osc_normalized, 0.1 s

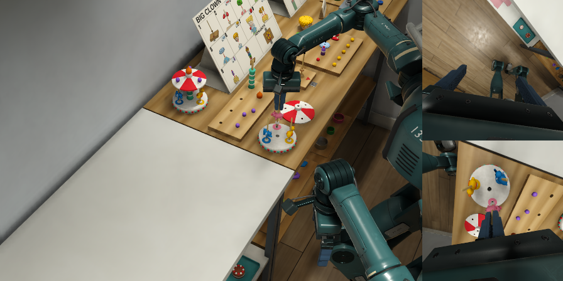R 397 -352 112, 0 0 -100, 100 2 0, 4. L 340 240 242, 0 0 -100, 0 -100 0, 110. Base. Camera 541 959 1261, 4 -71 -71, -100 -5 -1

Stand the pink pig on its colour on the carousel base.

[-0.004, -0.007, -0.014, 0.000, 0.000, -0.013, 1.00, 0.000, 0.000, 0.000, 0.000, 0.000, 0.000, -1.00, 0.000, 0.000, 0.000]
